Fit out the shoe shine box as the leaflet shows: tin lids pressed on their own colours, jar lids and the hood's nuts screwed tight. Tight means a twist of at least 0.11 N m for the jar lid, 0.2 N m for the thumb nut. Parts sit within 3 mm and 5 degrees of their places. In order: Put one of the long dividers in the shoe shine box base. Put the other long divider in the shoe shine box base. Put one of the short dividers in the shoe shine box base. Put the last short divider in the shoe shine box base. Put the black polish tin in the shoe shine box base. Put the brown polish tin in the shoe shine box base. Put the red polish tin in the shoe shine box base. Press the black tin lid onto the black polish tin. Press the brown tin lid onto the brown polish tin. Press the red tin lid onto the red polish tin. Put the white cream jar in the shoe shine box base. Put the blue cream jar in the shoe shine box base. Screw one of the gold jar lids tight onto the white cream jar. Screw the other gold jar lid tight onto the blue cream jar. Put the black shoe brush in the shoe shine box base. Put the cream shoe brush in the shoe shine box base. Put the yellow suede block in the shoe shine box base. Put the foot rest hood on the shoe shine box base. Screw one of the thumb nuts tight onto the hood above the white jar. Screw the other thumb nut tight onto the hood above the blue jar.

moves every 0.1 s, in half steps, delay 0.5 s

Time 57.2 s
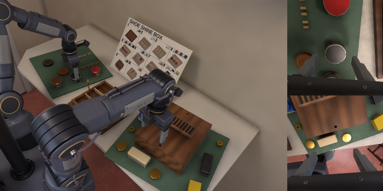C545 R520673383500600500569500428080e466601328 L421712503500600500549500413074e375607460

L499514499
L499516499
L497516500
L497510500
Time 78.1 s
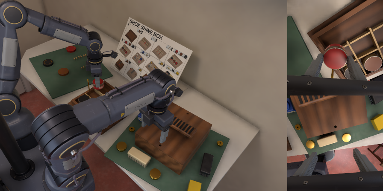C545 R520673383500600500569500428080e466601328 L456704476500600500519500402052e390608458

L514500422
L514506437
L510516459
L505522476
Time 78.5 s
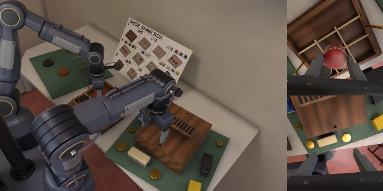C545 R520673383500600500569500428080e466601328 L462703453500600500519500402052e393605451

L500522489
L497518497
L497510503
hold
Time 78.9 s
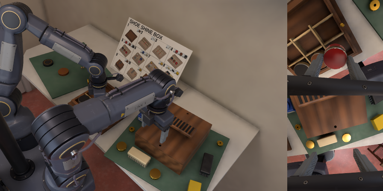C545 R520673383500600500569500428080e466601328 L466704438499600500518500402052e398605446

hold
hold
L497506500501500499500
L496516501
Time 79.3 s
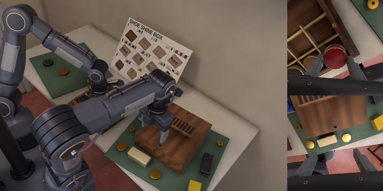C545 R520673383500600500569500428080e466601328 L466709436499600500518500402052e402606446

L494520500
L496518499
L497518500
L499520501
L497518503
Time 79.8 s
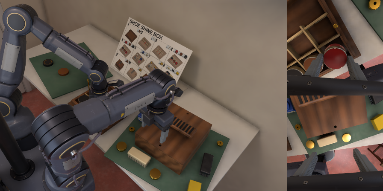C545 R520673383500600500569500428080e466601328 L466710436500600500518500402052e402606446

L496512501500500500514
L496506501500500500508
L497502500
hold
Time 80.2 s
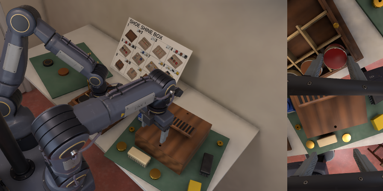C545 R520673383500600500569500428080e466601328 L466715436500600500518500402052e405607446

hold
hold
hold
hold
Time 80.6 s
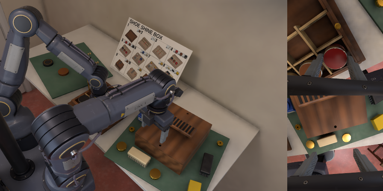C545 R520673383500600500569500428080e466601328 L466717437500600500518500402052e406608447

L497480500
L494458503
L484442513
L473434526500500500517
L456434543
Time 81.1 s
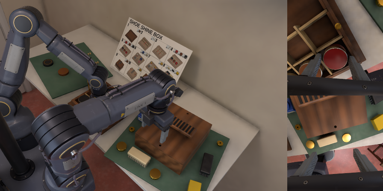C545 R520673383500600500569500428080e466601328 L466717437500600500518500402060e407608447

L440438559
L434450567500498500500
L433462568
L431478567
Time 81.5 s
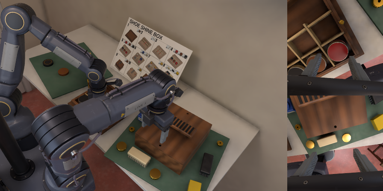C545 R520673383500600500569500428080e466601328 L464708439500600500518500402060e401605447

L427490571
L423496575
L425498572
L427502574
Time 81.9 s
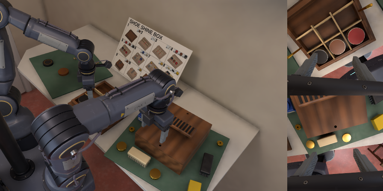C545 R520673383500600500569500428080e466601328 L451695452501600500519500402077e383602447

L427504577
L428502578501498501500
L427502580
L427506580
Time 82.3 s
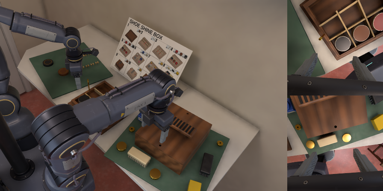C545 R520673383500600500569500428080e466601328 L435693468501600500519500402077e369601446

L425508581
L427512577
L428514575501498499500
L428516575
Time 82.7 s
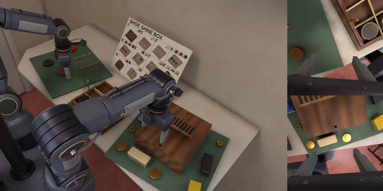C545 R520673383500600500569500428080e466601328 L420694485500600500519500402077e362601445

L428520578
L432524577
L437526573
L441530566
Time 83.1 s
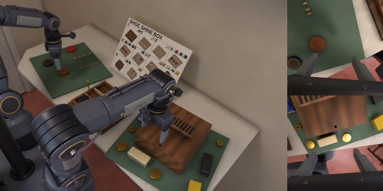C545 R520673383500600500569500428080e466601328 L404696502500600500520500402077e360602446

L448534559501498501500
L457538547
L464540535
L476538521
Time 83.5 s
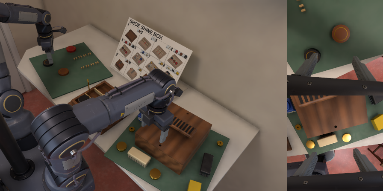C545 R520673383500600500569500428080e466601328 L388701519501600500520500402077e363605454

L487534510
L497526503
L499520499
hold
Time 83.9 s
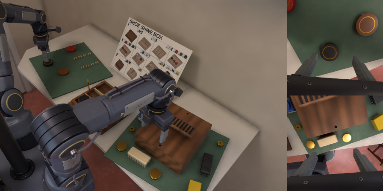C545 R520673383500600500569500428080e466601328 L377711532500600500521500402077e366611466

L500502497
hold
hold
hold
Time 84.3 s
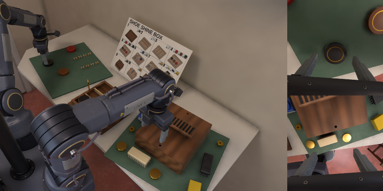C545 R520673383500600500569500428080e466601328 L375717534500600500521500402077e366614469

hold
L500504497
L500510497
L501516499
L501518499
L499516499
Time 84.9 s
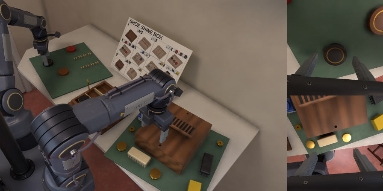C545 R520673383500600500569500428080e466601328 L375718534500600500521500402077e366614470

L497510500
hold
hold
L499498499500500500460
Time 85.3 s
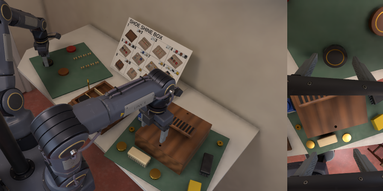C545 R520673383500600500569500428080e466601328 L376721534500600500521500402077e367615471

L499498499500500500460
L499500499500500500460
L500498497500500500460
L500498497500500500490
L499498499500500500490
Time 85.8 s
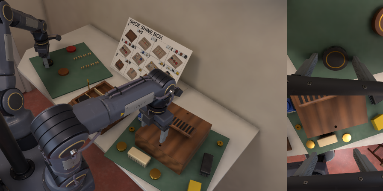C545 R520673383500600500569500428080e466601328 L376723534500600500521500402077e367616472

L499500499500500500490
hold
hold
hold
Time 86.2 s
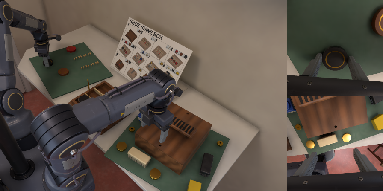C545 R520673383500600500569500428080e466601328 L376723534500600500521500402057e367616472

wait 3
L500500497
hold
hold
L501482496
L503462492
L516448476
L533444457
L550446440
L560452430
L566460422
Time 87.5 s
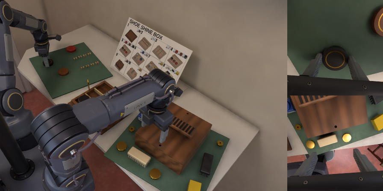C545 R520673383500600500569500428080e466601328 L376722534500600500521500402057e367616472

L568470418
L569476416
L566480419499502499500
L568482415
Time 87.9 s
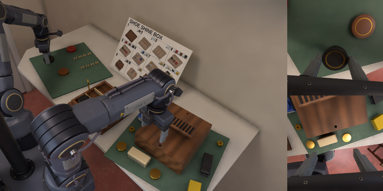C545 R520673383500600500569500428080e466601328 L383710526500600501521500402057e366609462

L568484412
L568486415
L570488418
L573494418
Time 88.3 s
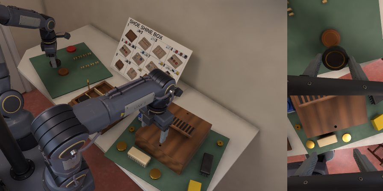C545 R520673383500600500569500428080e466601328 L398703508500600501521501402057e363604451

L572498416
L568498420
L559498432
L553502437
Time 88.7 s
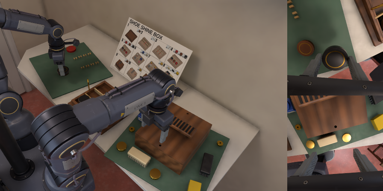C545 R520673383500600500569500428080e466601328 L413700490500600501520501402057e361602445

L546504447
L535512461500502500500
L523520472
L509522486
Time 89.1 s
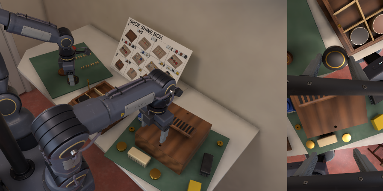C545 R520673383500600500569500428080e466601328 L429699472500600501520501402057e366601446

L501518496
L497510500
hold
hold
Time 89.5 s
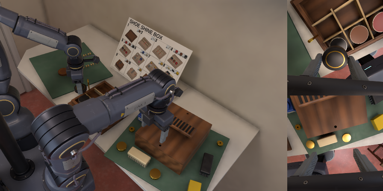C545 R520673383500600500569500428080e466601328 L439700461500600501520501402057e373601447

hold
hold
hold
hold
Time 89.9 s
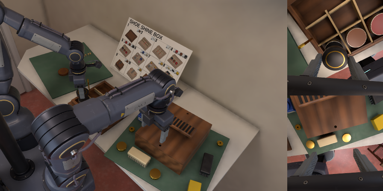C545 R520673383500600500569500428080e466601328 L441705459500600500520500402057e376602449

hold
L501512504499500504500
L506524506497500511500
L507530504497500517500
L504530501497500517500
L499524499498500513500
L497518497
L497512497500500503500
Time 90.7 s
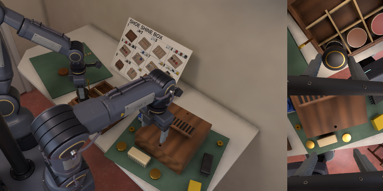C545 R520673383500600500569500428080e466601328 L441705460499600500520500402057e378602449

L496508499
L493504498
L489504497500500497500
L493502498502500484500
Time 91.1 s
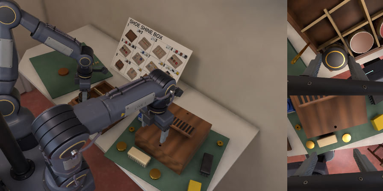C545 R520673383500600500569500428080e466601328 L442712460487599498520500402057e389605453

L496500499505500476500
L499500499505500479500
L501504501503500489500
L501508501
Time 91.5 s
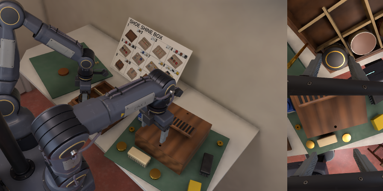C545 R520673383500600500569500428080e466601328 L441714460485599497520500402057e390605454

L500510500
L500510500
L499510499
hold
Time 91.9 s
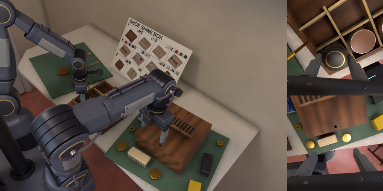C545 R520673383500600500569500428080e466601328 L441715460500600500520500402057e383604452

hold
L497500500
L497492500
L497486500
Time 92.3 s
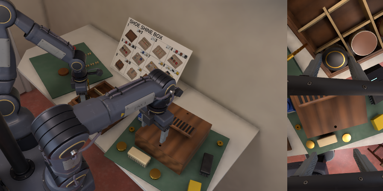C545 R520673383500600500569500428080e466601328 L441716460500600500520500402057e384604452

L499484499
L499488499
hold
hold
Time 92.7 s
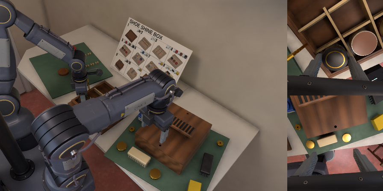C545 R520673383500600500569500428080e466601328 L441716460500600500520500402057e384604452

hold
L496506496
L496510493
L497510494
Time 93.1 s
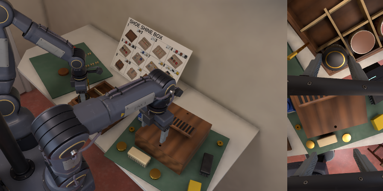C545 R520673383500600500569500428080e466601328 L441714460500600500520500402057e382603452

L499508499
hold
L497502497499500499514
L497502497499500499509
hold
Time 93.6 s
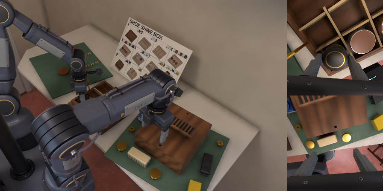C545 R520673383500600500569500428080e466601328 L441715459500600500520500402057e383603452

hold
hold
hold
hold
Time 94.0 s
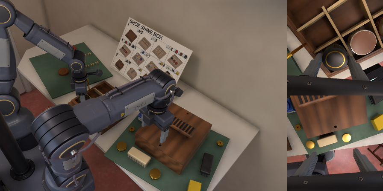C545 R520673383500600500569500428080e466601328 L441716459501600500520500402057e384604452

hold
L497482503
L494466508500500500511
L480458528
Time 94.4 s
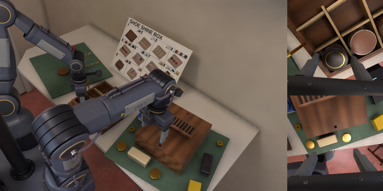C545 R520673383500600500569500428080e466601328 L441717459501600500520500402066e384604452

L465458550
L450464569501502501500
L442472578
L441482580500502500500
L442490581500502500500
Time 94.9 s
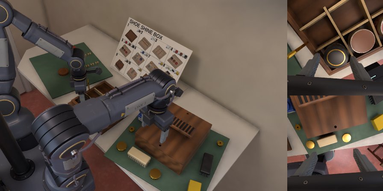C545 R520673383500600500569500428080e466601328 L440713460501600500520500402066e381603451

L441496583
L441502583501502501500
L439506584
L444508580501502501500
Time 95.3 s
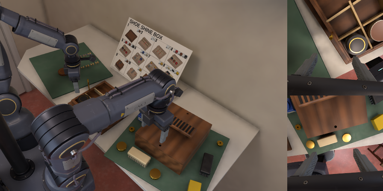C545 R520673383500600500569500428080e466601328 L431705474500600500518500402077e370602450

L448512576
L454518570500502500500
L464526555
L470534543503502500500
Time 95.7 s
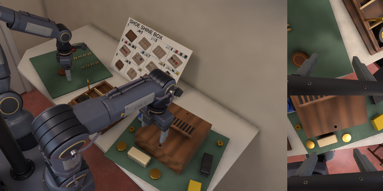C545 R520673383500600500569500428080e466601328 L418704493500600500517500401077e367603451

L480536525
L487534513
L494526503
L497516497
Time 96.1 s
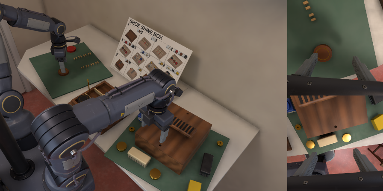C545 R520673383500600500569500428080e466601328 L407707510500600499515499401077e368606457

L499506496
hold
hold
hold
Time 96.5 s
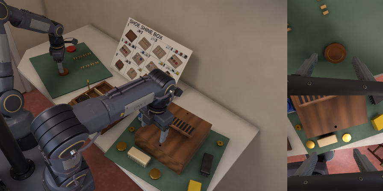C545 R520673383500600500569500428080e466601328 L402715516500600500515500401077e369609463

hold
hold
hold
hold
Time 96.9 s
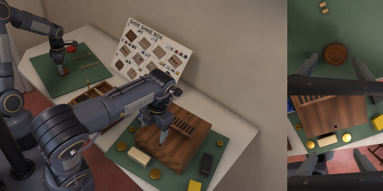C545 R520673383500600500569500428080e466601328 L402718516500600501515501401077e370610464

L500504497
L500510494
L500516494
L499518496
L499516499
L497510500
L499504499
hold
